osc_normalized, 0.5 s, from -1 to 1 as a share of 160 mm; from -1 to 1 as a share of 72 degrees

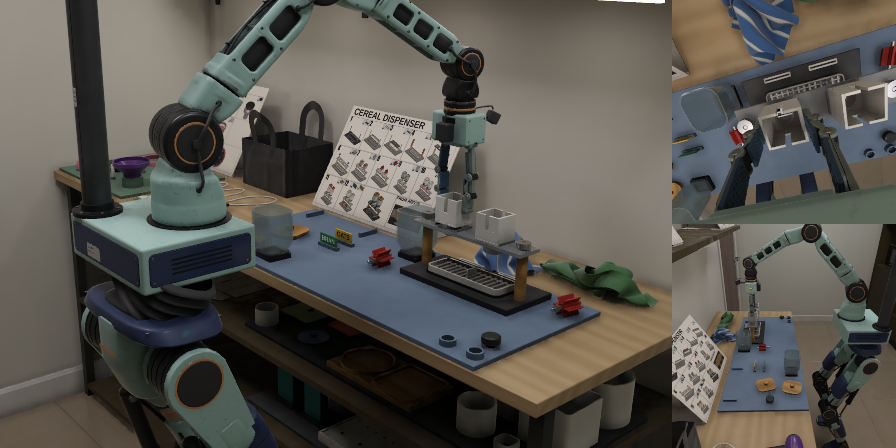R 576 -139 187, 0 0 -100, -2 -100 0, 57. Base. Camera -706 -1271 669, 62 73 -30, 76 -64 1

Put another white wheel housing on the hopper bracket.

[-0.003, 0.007, -0.058, 0.000, 0.000, 0.000, 0.34, 0.000, 0.000, 0.000]
